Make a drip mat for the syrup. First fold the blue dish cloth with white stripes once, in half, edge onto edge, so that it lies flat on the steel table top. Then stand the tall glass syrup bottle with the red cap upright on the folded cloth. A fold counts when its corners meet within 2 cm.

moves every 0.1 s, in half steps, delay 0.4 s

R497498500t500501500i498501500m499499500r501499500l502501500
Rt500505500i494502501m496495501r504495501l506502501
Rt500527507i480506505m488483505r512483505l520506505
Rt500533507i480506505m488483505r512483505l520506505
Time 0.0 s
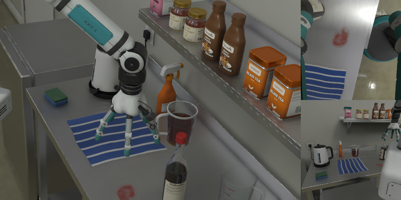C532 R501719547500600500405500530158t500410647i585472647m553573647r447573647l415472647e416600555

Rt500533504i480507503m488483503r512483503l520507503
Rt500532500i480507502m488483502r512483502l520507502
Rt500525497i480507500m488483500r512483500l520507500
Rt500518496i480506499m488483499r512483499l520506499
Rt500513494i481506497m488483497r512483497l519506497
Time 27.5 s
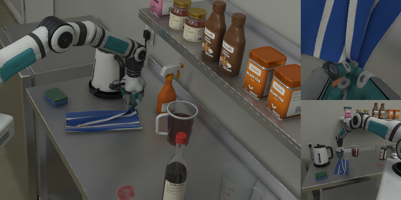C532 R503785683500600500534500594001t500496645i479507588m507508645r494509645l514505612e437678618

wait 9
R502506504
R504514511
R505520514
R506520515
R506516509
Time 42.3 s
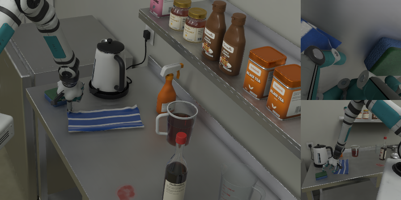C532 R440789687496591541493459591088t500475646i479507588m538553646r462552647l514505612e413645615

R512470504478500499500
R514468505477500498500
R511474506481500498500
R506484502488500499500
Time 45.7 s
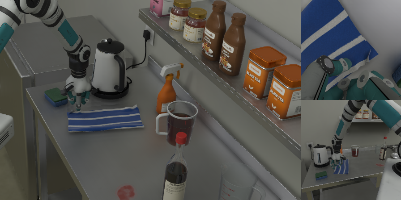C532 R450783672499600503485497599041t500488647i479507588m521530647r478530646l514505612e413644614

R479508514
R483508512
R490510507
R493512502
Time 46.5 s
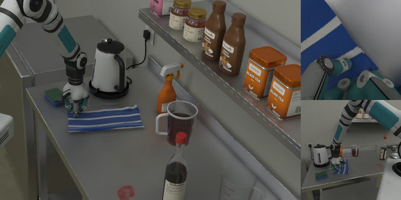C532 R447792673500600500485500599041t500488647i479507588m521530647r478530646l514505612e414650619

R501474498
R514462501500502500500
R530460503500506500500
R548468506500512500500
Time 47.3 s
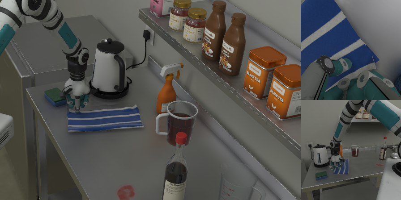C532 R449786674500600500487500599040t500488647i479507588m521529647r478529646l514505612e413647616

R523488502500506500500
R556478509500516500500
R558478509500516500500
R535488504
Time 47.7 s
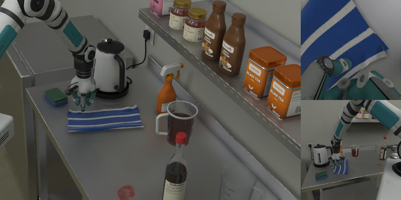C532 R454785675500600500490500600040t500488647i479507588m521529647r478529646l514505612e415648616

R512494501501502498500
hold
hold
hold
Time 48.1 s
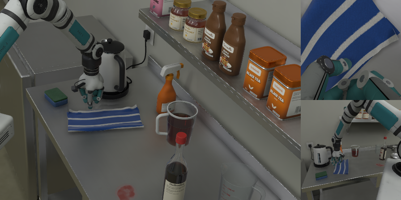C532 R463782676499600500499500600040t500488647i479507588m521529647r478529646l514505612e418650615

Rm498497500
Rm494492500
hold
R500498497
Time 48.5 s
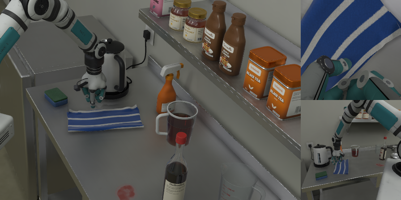C532 R464781677500600500500500600041t500488647i479507587m521529647r478529646l514505612e419650615

hold
hold
hold
hold
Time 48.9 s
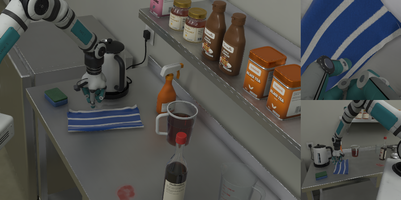C532 R464781677500600500500500600035t500488647i479507587m516523647r478529646l514505612e419650615

hold
R491500498500494500500
R483502500500486500500
R473504500500474500500
R464506498500464500500
R456508499500458500500
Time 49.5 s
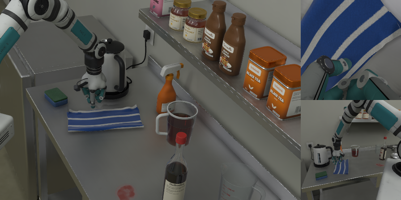C532 R464781676500600500499500600034t500488647i479507587m515521647r478529646l514505612e419650615

R453508500500454500500
R456508499500458500500
R461508498500466500500
R473516500500478500500
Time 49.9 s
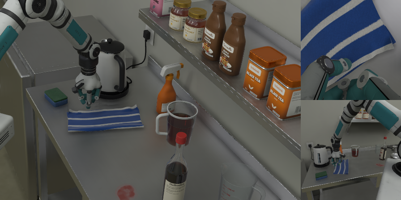C532 R458782677500600500477500597034t500488647i479507587m515521647r478529646l514505612e417649616

R477524500499488502500
R483526502
R489522504
R492520504
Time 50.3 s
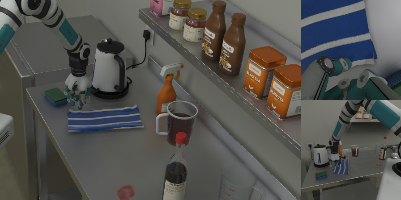C532 R448786677500600500450500586034t500488647i479507587m515521647r478529646l514505612e412648618

R493516502
R494512501
R497510500
R498506499
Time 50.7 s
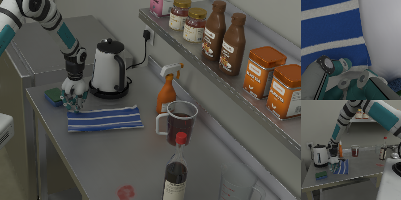C532 R446791678500600499448500585034t500488647i479507587m515521647r478529646l514505612e412650620

hold
hold
Rm497495500
hold
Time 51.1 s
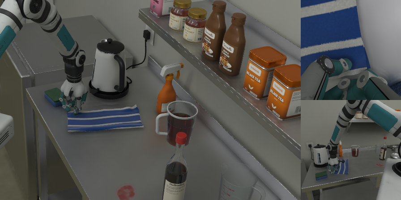C532 R445793679500600499448500585033t500489647i479507587m515521646r478529646l514505612e412652622

hold
hold
hold
hold
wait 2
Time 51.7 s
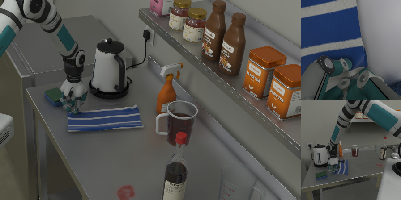C532 R445793679500600499448500585030t500489646i479507587m512516646r478529646l514505612e412652622

hold
R500484497
R504468498
R526458495504508501500
R553458490505518504500
R561470488505520504500
R536488495503512502500
hold
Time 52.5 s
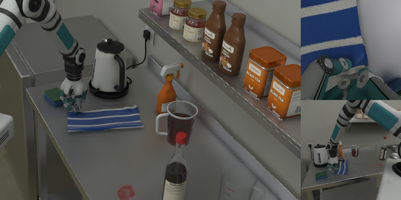C532 R445790679500600500448500585030t500488647i479507587m512516646r478529646l514505612e412651620

hold
R529492494502512501500
R564486491505522504500
R590484490506530505500
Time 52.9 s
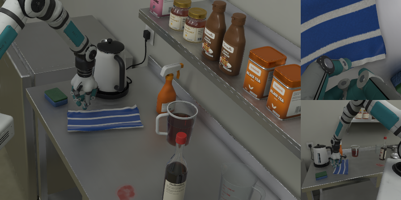C532 R455784677498600503458496591030t500488647i479507587m512516646r478529646l514505612e416649616

R599488492506532505500
R602492501506532505500
R599496512506532505500
R594498518506530505500
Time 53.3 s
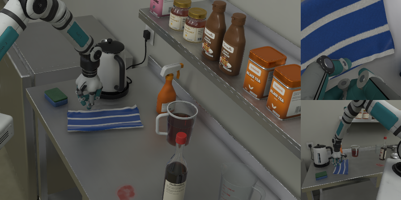C532 R464783677496600505469494595030t500488647i479507587m512516646r478529646l514505612e421651614

R589500522506526505500
R580502523504524505500
R567502520504520505500
R546500512503514502500
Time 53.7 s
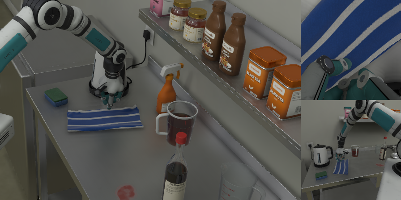C532 R483781678494599510490489599030t500488647i479507587m512516646r478529646l514505612e429658613

R525498506503508500500
R509498502
hold
hold
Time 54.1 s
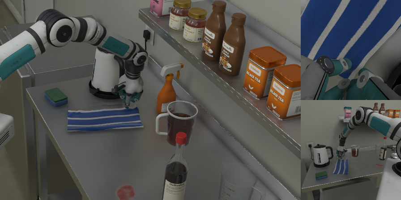C532 R502782683492599515510486599030t500488647i479507587m512516646r478529646l514505612e439674614

hold
hold
hold
R496496499
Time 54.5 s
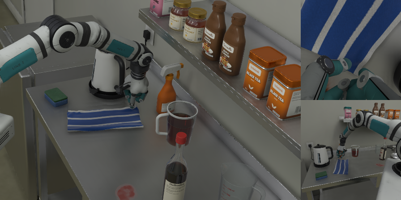C532 R504782684492598516512485598030t500488647i479507587m512516646r478529646l514505612e440675614

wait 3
Rt500510496m505507500r504495500
hold
Rr503496500
Rt500502499
hold
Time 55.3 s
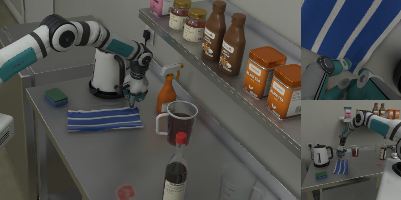C532 R504782684493598516512485598030t500488647i479507587m512516646r478529646l514505612e440675614

hold
hold
Rt500501500
Rt500501499
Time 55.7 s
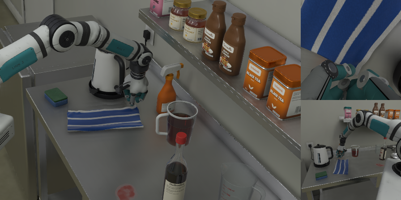C532 R504782684493598516512485598025t500497643i479507587m517523646r482525647l514505612e440675614

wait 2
R498504503504498505500
R497512508506494509500
R499520512508492513500
R498522516508490513500
R498522516506494509500
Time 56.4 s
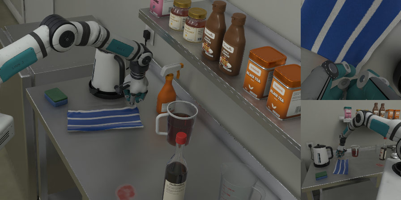C532 R504782684493598516512485598025t500498642i479507587m517523646r482525646l514505612e440675614

R499522514
R503520512
R503518512
R501516508
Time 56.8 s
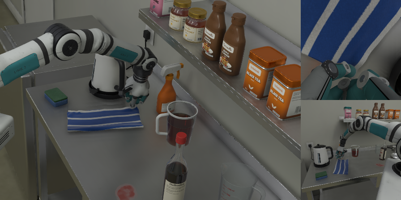C532 R504786687483597519508482598025t500498642i479507587m517523646r482525646l514505612e443684614

R501514506
R500512503
R499510502
hold
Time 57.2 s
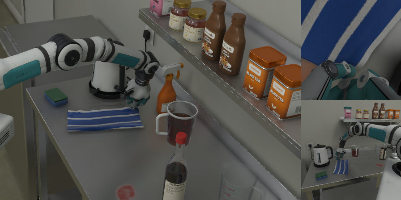C532 R505791690481596520508481598025t500498642i479507587m517523646r482525646l514505612e444693616

R497504498r498501502
R497504498r497503503
Rr495504503
Rr494505504
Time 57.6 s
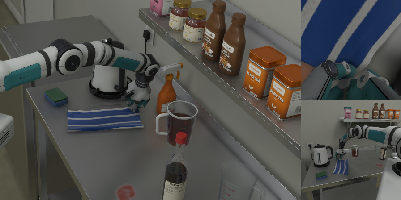C532 R505794691481596521508481598024t500498642i479507587m517523646r483524646l514505612e444697616

R494508498502500497500r492507504
R492510497504500495500r491508504
R491512496502500494500r489510504
R492512497501498496500r488511504
Rr487511504
R495510496499500502500r488511504
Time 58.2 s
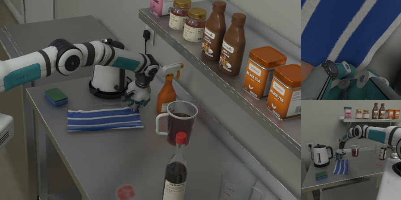C532 R505794691483596522507479597023t500498642i479507587m517523646r484523646l514505612e444696616

hold
Rr491508503
Rr500497502
Rr504492501
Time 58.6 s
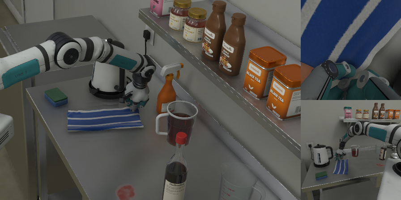C532 R505794691487596524506476597026t500498642i479507587m517523646r481526647l514505612e443691616

Rr503492501
R494512495
hold
hold
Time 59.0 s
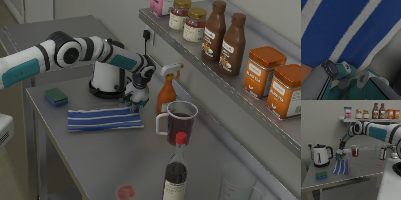C532 R505794691487596525506476597026t500498642i479507587m517523646r481526647l514505612e443690616

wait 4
R490512493
R492508494
R492506494
hold
R493506492r501495500
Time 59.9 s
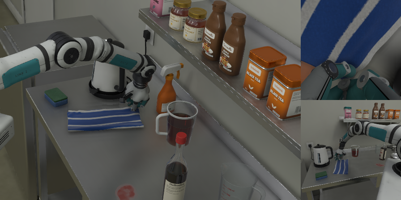C532 R505794692487596525506476597024t500498642i479507587m517523646r483524648l514505612e443690616

Rr502495500
R495506494r502494500
Rr502494500
hold
Rt500496503r502494500
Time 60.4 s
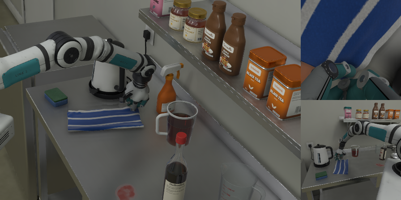C532 R505793691487596524506476597022t500498642i479507587m517523646r484522649l514505612e443690616

hold
Rr502494500
Rt500498501
Rr501495500
Rr501495499
hold
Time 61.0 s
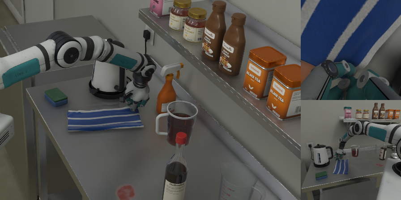C532 R505793691487596525506476597022t500496644i479507587m517523646r487519650l514505612e443690616

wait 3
R495494494
R494478491
R492460484496506499500
R484452471493516500500
R468456456489528502500
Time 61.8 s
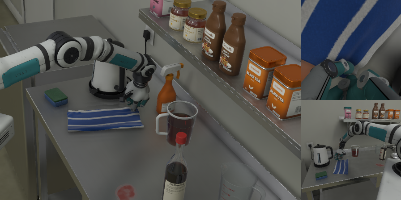C532 R505793691487596525506476597020t500494645i479507587m517523646r489516650l514505612e443690616

R466470455487530500500
R481486476
R495496494
hold
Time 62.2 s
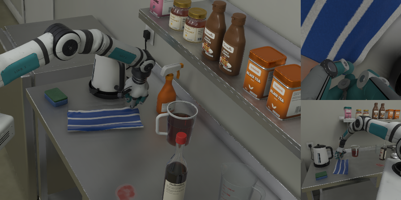C532 R503787688487597522512479597019t500494645i479507587m517523646r489513649l514505612e442680614

R498498499
hold
hold
R484486485494518498500
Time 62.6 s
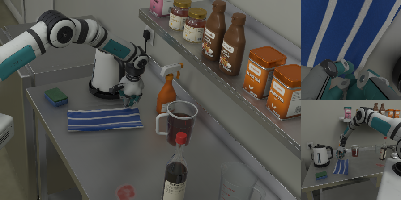C532 R499783682490598518525485596019t500494645i479507587m517523646r489513649l514505612e439671613

R461474468486540495500
R449470464482548494500
R450478467479546494500
R459488474482540497500
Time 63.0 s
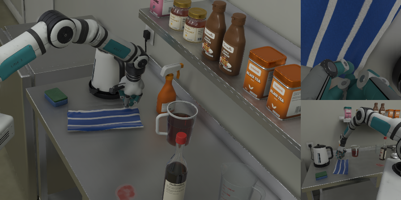C532 R499783682490598518526485595019t500494645i479507587m517523646r489513649l514505612e439671613

R469492482487532498500
R479492484490522500500
R487494490493512500500
R494496495
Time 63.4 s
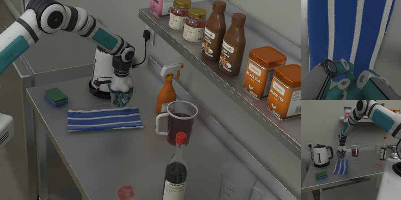C532 R489778675499600507556495582019t500494645i479507587m517523646r489513649l514505612e431658612

hold
hold
R500498497500502500500t500497500m503505500r497504500
Rt500484503m506509500r496508500
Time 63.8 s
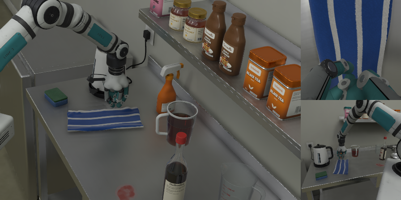C532 R486777672500600500568500574019t500494645i479507587m517523646r489513649l514505612e428655612

R498498499500500500500m507509500
Rt500485502m507509501r496508500
Rt500485501m504506500r495507499
Rt500485500r495507499
Rt500485499m501502500r495507499
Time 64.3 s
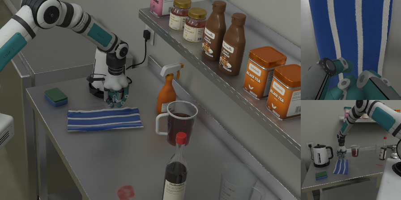C532 R485777672500600500568500573033t500484647i479507587m521529646r486517649l514505612e428655612

Rt500489498r495507499
Rt500492499r494508499
Rr495508500
Rr496506500
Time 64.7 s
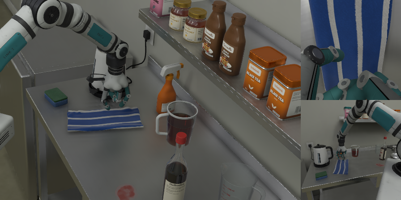C532 R485777672500600500568500573055t500468648i479507587m526535647r482525648l514505612e428655612

hold
R498496496
R495486486498500496500
R495470474493500492500
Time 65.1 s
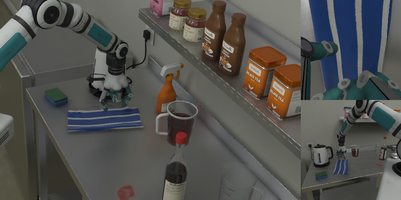C532 R485777672500600500568500573071t500456647i479507587m526536647r476533647l514505612e428655612

R490448457488498486500
R486430442484498481500
R483418432481498478500
R481412428478498476500
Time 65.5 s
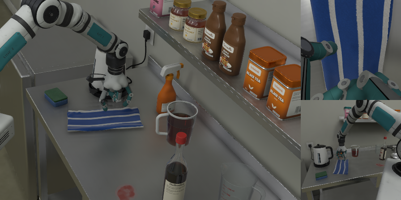C532 R485776671501600499568500573074t500455647i479507587m526536647r474537647l514505612e427653611

R482410427478498476500
R484412425478498476500
R485412424476500475500
R488414423478500473500
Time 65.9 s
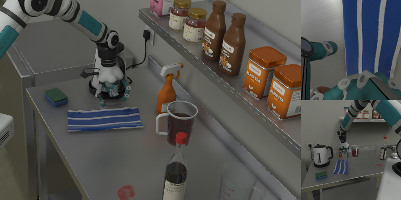C532 R483762659514598489567499574074t500455647i479507587m526536647r473537647l514505612e419641605

R497422418476498472500
R507430410473498470500
R522444404471498468500
R534458401471498466500
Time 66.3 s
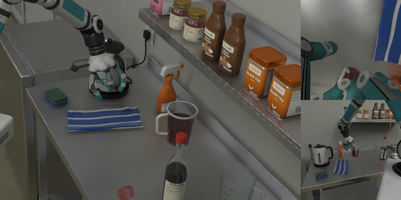C532 R480743643532591475566498575074t500455647i479507587m526536647r473537647l514505612e406628594

R547472400471498466500
R554482401471498466500
R557486400471498466500
R557488400471498466500
